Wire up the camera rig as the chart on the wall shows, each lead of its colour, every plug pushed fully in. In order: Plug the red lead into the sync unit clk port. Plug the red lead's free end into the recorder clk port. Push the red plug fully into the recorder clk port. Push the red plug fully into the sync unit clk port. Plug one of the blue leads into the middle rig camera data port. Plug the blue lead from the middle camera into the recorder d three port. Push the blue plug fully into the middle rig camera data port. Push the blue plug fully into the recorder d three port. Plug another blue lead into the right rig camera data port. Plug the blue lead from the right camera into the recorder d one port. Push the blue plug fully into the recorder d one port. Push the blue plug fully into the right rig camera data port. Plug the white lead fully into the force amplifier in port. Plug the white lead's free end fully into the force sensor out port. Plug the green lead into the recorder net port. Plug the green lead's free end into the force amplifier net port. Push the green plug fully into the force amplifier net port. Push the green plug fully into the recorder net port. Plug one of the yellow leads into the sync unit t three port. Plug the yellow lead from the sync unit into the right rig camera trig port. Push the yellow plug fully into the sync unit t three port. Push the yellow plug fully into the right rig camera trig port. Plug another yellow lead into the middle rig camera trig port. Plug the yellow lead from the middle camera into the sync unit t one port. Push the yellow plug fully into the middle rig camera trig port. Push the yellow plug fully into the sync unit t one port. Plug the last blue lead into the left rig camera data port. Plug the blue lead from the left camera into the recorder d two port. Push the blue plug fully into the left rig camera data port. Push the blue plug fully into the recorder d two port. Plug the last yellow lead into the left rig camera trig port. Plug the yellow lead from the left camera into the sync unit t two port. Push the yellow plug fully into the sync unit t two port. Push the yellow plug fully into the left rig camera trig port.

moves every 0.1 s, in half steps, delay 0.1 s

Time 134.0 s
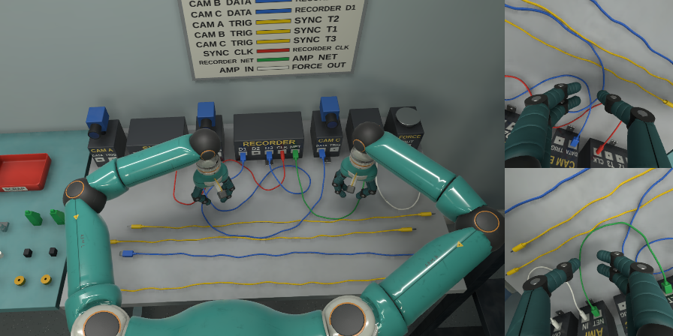C555 R566762408499600501407499538024t500479646i512520646m488520647e613704349 L470763404500600500411500454023t500521645i512481647m488481647e402719376

R555506497500534500500 L438504490500464500500e442498474
R555504497500534500500 L437504491500466500500e449498474
R558502498500536500500 L438502493498466501500
R558502498500536500500 L440502492498464501500
R558502498500534500500 L440502492500464500500
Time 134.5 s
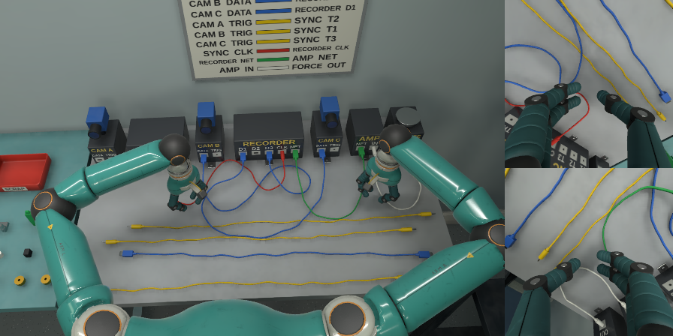C555 R582764408499600500425499566024t500479646i512520646m488520647e618703342 L453764401500600500431500427023t500521645i512481647m488481647e387718369

R555502497499534498500 L438502493500466500500
R555502497499534498500 L437504491500466500500
R554502495500534500500 L440502492500464500500
R556502494500536500500 L440500492500464500500
R556502494502536499500 L440500489500466500500
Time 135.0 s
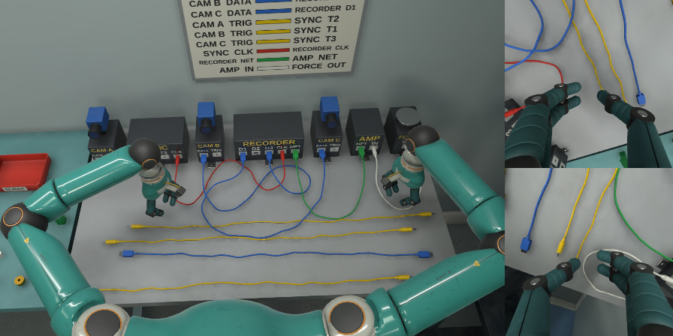C555 R597764407500600500450500587024t500479646i512520646m488520647e620703336 L436765399500600500459500409023t500521645i512481647m488481647e374717359

R557500496502534499500 L441502486498466501500
R557500496500534500500 L439502487498466501500
R555502497500534500500 L438504490500466500500e464484452
R548512497499532498500 L447514492500468500500e469484456
R539522494499526498500 L457524492500474500500
